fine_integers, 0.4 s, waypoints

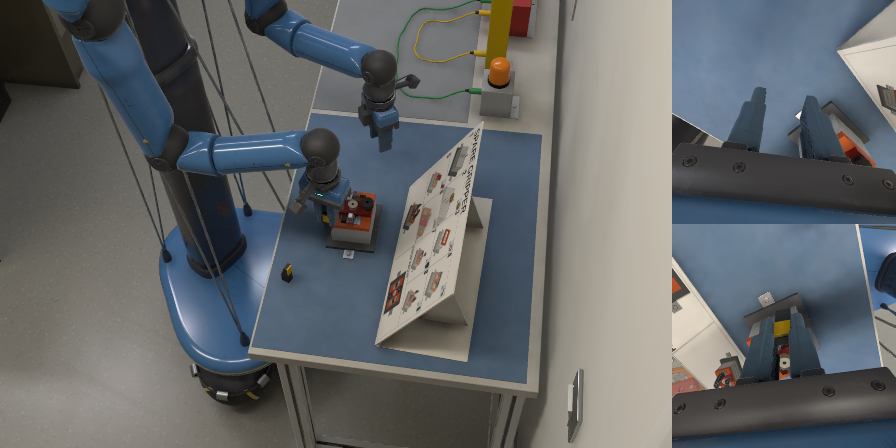R 400 -30 149, 0 -1 -100, -96 -28 0, 16. L 339 219 122, 0 -1 -100, 90 -44 1, 36. Base. Camera 1196 -787 1682, -41 40 -82, 75 65 -6
40024,-3024,14885,25091,-18844,55,1576,33903,21870,12249,26548,16627,-17,3648,0,0,0

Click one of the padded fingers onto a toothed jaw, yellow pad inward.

38061,5511,16577,26806,-16374,-28,47,33135,28173,11247,25017,18985,65,3648,-4,2,1
